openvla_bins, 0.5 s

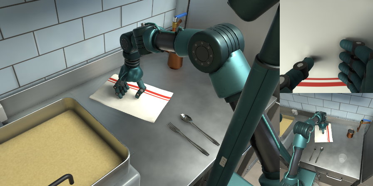R -39 -1 1062, -6 76 64, -92 -29 27, 43, tips 0 -32 144, 35 30 146, 12 30 147, -12 30 147, -35 30 147. Camera 697, 4 -77 -64

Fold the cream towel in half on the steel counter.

128 128 129 130 84 91 90 128 128 128 128 128 128 128 128 128 128 128 128 128 128 128
